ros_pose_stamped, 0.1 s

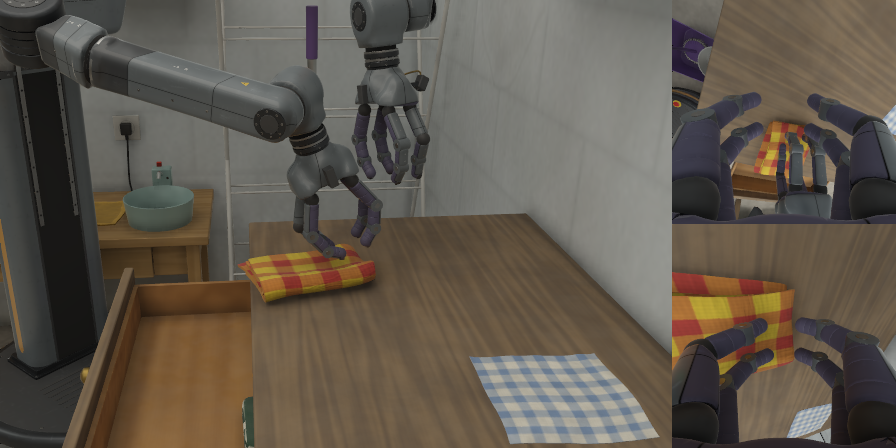R 814 15 838, 21 28 -94, 49 80 35, 33, tips 22 -29 173, 22 24 172, -22 23 172, -22 -24 172. L 813 144 933, 17 0 -99, 93 -34 16, 57, tips 22 38 176, 22 -38 176, -22 -38 176, -22 39 176. Camera 1467 -866 1314, -57 73 -38, 79 62 1
right_pose: {position: {x: 0.8139, y: 0.0149, z: 0.8379}, orientation: {x: 0.270, y: 0.947, z: 0.164, w: 0.066}}
right_gripper: {position: 0.0334}
right_thumb: {thumb_x: 0.0221, thumb_y: -0.0290, thumb_z: 0.1733}
right_index: {index_x: 0.0221, index_y: 0.0235, index_z: 0.1720}
right_middle: {middle_x: -0.0221, middle_y: 0.0231, middle_z: 0.1722}
right_ring: {ring_x: -0.0221, ring_y: -0.0241, ring_z: 0.1720}
left_pose: {position: {x: 0.8130, y: 0.1439, z: 0.9327}, orientation: {x: 0.815, y: 0.573, z: 0.069, w: 0.051}}
left_gripper: {position: 0.0574}
left_thumb: {thumb_x: 0.0222, thumb_y: 0.0382, thumb_z: 0.1761}
left_index: {index_x: 0.0221, index_y: -0.0384, index_z: 0.1763}
left_middle: {middle_x: -0.0221, middle_y: -0.0381, middle_z: 0.1758}
left_ring: {ring_x: -0.0221, ring_y: 0.0386, ring_z: 0.1758}

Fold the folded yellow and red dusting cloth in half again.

right_pose: {position: {x: 0.8092, y: 0.0068, z: 0.8563}, orientation: {x: 0.258, y: 0.955, z: 0.135, w: 0.057}}
right_gripper: {position: 0.0617}
right_thumb: {thumb_x: 0.0221, thumb_y: -0.0406, thumb_z: 0.1757}
right_index: {index_x: 0.0221, index_y: 0.0410, index_z: 0.1753}
right_middle: {middle_x: -0.0221, middle_y: 0.0409, middle_z: 0.1756}
right_ring: {ring_x: -0.0221, ring_y: -0.0414, ring_z: 0.1754}
left_pose: {position: {x: 0.8128, y: 0.1438, z: 0.9330}, orientation: {x: 0.815, y: 0.573, z: 0.069, w: 0.051}}
left_gripper: {position: 0.0580}
left_thumb: {thumb_x: 0.0218, thumb_y: 0.0391, thumb_z: 0.1760}
left_index: {index_x: 0.0221, index_y: -0.0386, index_z: 0.1763}
left_middle: {middle_x: -0.0221, middle_y: -0.0384, middle_z: 0.1761}
left_ring: {ring_x: -0.0221, ring_y: 0.0388, ring_z: 0.1760}
